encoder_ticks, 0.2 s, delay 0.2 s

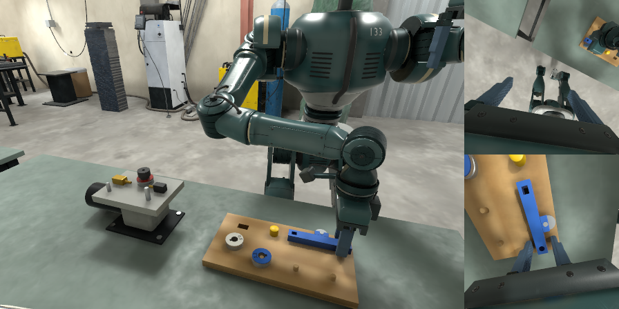R joints 66 20 -79 87 -112 91 -13, 468 -50 34, 0 0 -100, -98 21 0, 36. L joints 105 45 -63 121 -59 115 -94, 310 168 361, 0 0 -100, 0 -100 0, 110. Torso joints 408. Base. Camera 869 -229 420, -89 -9 -44, -10 100 0
2799,2271,1147,3035,768,3080,1900,36,3248,2555,1327,3421,1377,3354,976,110,408,0,0,2048

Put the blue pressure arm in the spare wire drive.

2797,2270,1146,3032,767,3077,1899,0,3248,2555,1327,3421,1377,3354,976,110,408,0,0,2048
